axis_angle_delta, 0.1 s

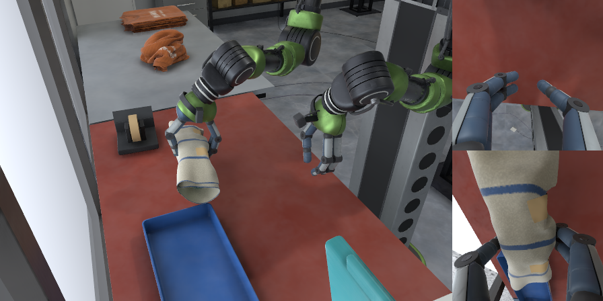R 580 36 120, 16 -3 -99, -97 16 -16, 55, tips 0 -39 144, 12 32 147, -12 34 147. L 352 210 133, 18 0 -98, 0 -100 0, 30, tips 0 24 146, 12 -23 147, -12 -23 147. Base. Camera 752 764 635, -27 -77 -57, -93 36 -4

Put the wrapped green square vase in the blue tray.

right position: 5.6 2.0 0.3; rotation: -0.04 -0.08 -1.00 5.1; gripper: 4.0; thumb: 0.0 2.7 -0.6; index: 0.0 -2.4 -0.7; middle: 0.0 -2.3 -0.6
left position: 0.0 0.0 0.0; gripper: 3.0; thumb: 0.0 0.0 0.0; index: 0.0 0.0 0.0; middle: 0.0 0.0 0.0
base: 0.0 0.0 0.0
